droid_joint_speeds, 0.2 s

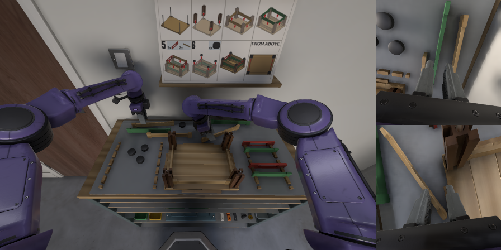R joints 107 10 59 75 -43 -114 9, 555 -125 72, 0 -47 -88, -100 6 -3, 30. L joints 111 27 57 64 -34 -94 -34, 629 215 111, 0 0 -100, 100 -2 0, 20. Torso joints 755. Base. Camera 130 -1 591, 69 -1 -72, -1 -100 0

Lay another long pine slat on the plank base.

[-0.09, 0.08, 0.09, -0.03, -0.22, 0.06, -0.34, 0.68, 0.00, 0.00, 0.00, 0.01, 0.00, 0.00, 0.00, 0.78, 0.000, 0.000, 0.000, 0.00]
